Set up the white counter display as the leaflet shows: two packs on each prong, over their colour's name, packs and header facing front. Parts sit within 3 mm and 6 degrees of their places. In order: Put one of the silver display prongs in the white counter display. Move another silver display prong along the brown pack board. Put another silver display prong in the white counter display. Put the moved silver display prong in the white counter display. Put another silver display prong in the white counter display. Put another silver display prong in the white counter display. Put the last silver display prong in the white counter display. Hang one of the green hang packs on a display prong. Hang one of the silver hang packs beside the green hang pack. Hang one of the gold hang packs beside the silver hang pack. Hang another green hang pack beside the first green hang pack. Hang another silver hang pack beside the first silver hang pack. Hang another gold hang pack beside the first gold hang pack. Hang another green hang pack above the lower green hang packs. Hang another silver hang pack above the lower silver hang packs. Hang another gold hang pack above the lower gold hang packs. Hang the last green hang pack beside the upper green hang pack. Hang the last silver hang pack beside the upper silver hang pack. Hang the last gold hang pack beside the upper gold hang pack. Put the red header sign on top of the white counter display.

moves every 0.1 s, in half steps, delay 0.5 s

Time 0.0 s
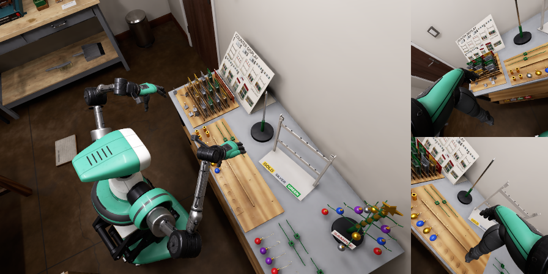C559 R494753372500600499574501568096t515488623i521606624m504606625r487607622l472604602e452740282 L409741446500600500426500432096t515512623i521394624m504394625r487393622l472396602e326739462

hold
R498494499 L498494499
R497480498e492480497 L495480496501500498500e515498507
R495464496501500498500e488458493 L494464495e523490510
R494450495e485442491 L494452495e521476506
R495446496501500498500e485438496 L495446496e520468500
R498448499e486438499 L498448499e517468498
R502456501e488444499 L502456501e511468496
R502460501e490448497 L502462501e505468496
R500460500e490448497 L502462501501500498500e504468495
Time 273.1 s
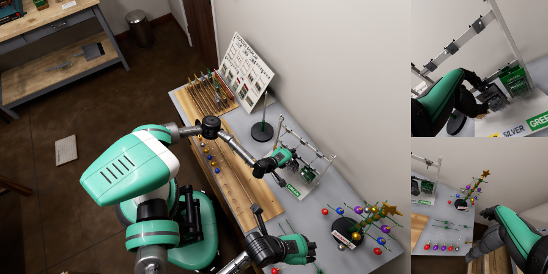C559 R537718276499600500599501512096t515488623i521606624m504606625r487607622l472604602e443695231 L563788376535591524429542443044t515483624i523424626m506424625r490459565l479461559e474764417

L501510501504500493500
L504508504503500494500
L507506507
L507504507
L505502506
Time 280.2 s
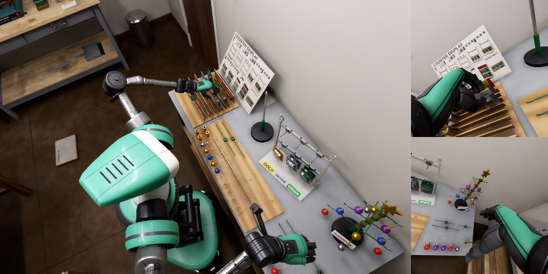C559 R537718276500600500599500512096t515488623i521606624m504606625r487607622l472604602e443694231 L470785490526596505415525454016t515469624i524437626m506438626r490460566l479461560e381692441

L430506571e516528532
L437510564497502503500e512534533
L450514552e506534530
L461516540499502501500
L477516525499502501500
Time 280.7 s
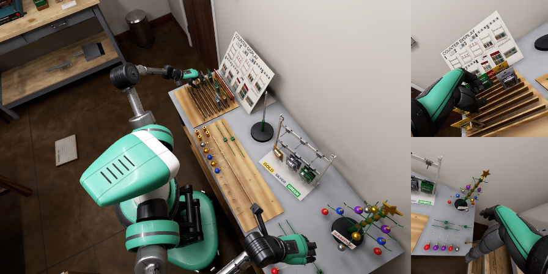C559 R537718276500600500599500512096t515488623i521606624m504606625r487607622l472604602e443695231 L447786513523597499412520457016t515469624i524437626m506438626r490460566l479461560e392691445

L488514511
L497508503
hold
hold
hold
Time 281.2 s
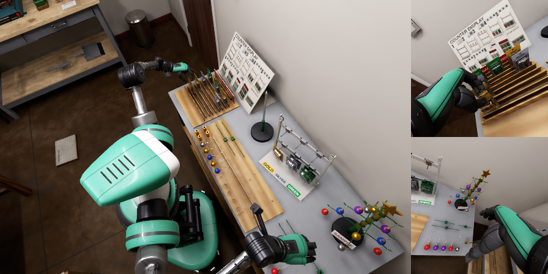C559 R537718276499600500599501512096t515488623i521606624m504606625r487607622l472604602e443695231 L435789525521598497411518458016t515469624i524437626m506438626r490460566l479461560e394699452

L500500500
hold
hold
L506504497
L514508495
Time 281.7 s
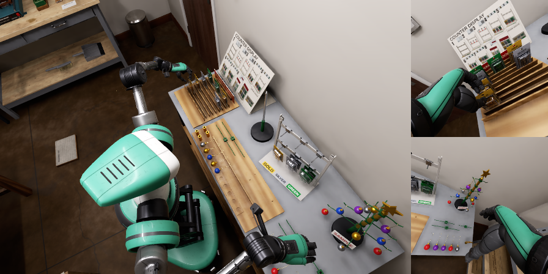C559 R537718276500600500599501512096t515488623i521606624m504606625r487607622l472604602e443695231 L434791526521598497411518458016t515469624i524437626m506438626r490460566l479461560e394700453

L520514495
L521518496
L517524498
L510526499
L503522500
L500518500
L500510500
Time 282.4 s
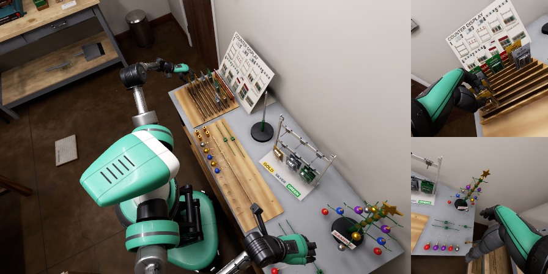C559 R537718276499600500599501512096t515488623i521606624m504606625r487607622l472604602e443695231 L439794525521598497411517458016t515469624i524437626m506438626r490460566l479461560e395701453

L500504500
hold
hold
hold
Lt500496500i500506499m500506499
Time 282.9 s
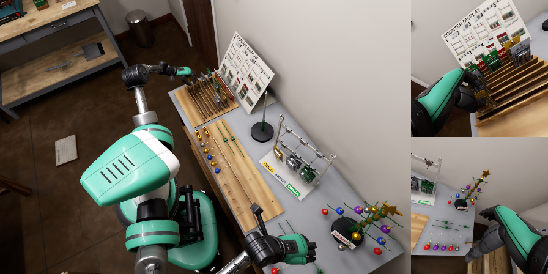C559 R537718276500600500599501512096t515488623i521606624m504606625r487607622l472604602e443695231 L440799525521598497411518458016t515469624i524437626m506438626r490460566l479461560e394704455

hold
Lt500496500i500506500m500506500
Lt500496500i500504500m500505500
Lt500496500i500504500m500505500
Lt500496500i500505500m500505500
Lt500496500i500504500
Lm500500499
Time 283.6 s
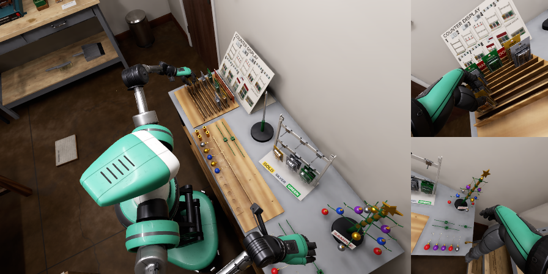C559 R537718276500600500599501512096t515488623i521606624m504606625r487607622l472604602e443695231 L440799525521598497411518458007t515465624i524443625m506444625r490460566l479461560e394704455

Lt500495498i499502499m500503498r500500499l500500499
Lt501490496i499504498m500506497r500500497l500500497
Lt501486494i498506497m499508496
Lt501487495r500500497l501500497
Li498507497r500500497l501499498
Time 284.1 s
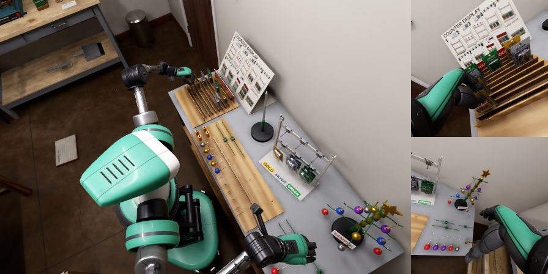C559 R537718276499600500599501512096t515488623i521606624m504606625r487607622l472604602e443695231 L440799525521598497411518458000t515461625i524448626m506447626r490460566l479461560e394704455

Lr500500497l501499498
Li499506498r500500497l500500498
hold
Lr500499497l500500498
hold
hold
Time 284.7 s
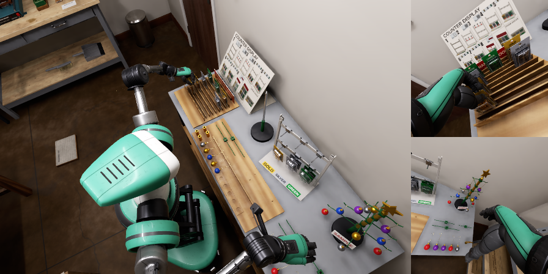C559 R537718276499600500599501512096t515488623i521606624m504606625r487607622l472604602e443695231 L440799525521598497411518458000t515460624i523448625m505449625r490460561l479460555e394704455

L500496500r499499499l500499498
L500494500
L500490500
L500488500r500499499l500499499
L499484499
L499482499
L500478500
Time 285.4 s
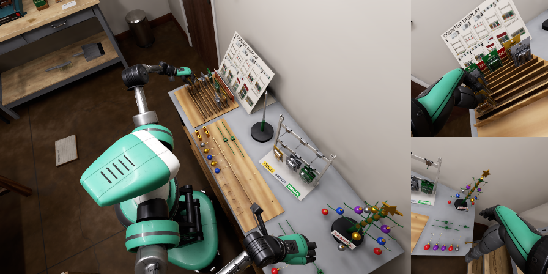C559 R537718276500600500599501512096t515488623i521606624m504606625r487607622l472604602e443695231 L440798525521598497411518458000t515460624i524448625m505449625r490459557l478459551e394704455

L500472500
L500458500
L502448496
L505444487
L511442476
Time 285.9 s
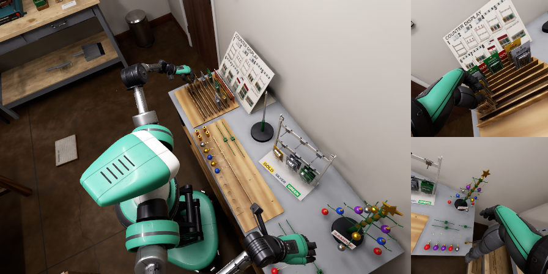C559 R537718276500600500599501512096t515488623i521606624m504606625r487607622l472604602e443695231 L440794525521598497411518458000t515460624i524448625m505449625r490458556l478458551e395701454

L523450451500504497500
L532460429503506494500
L532474426503508492500
L529486432503508492500
L528494436503508492500e433502475
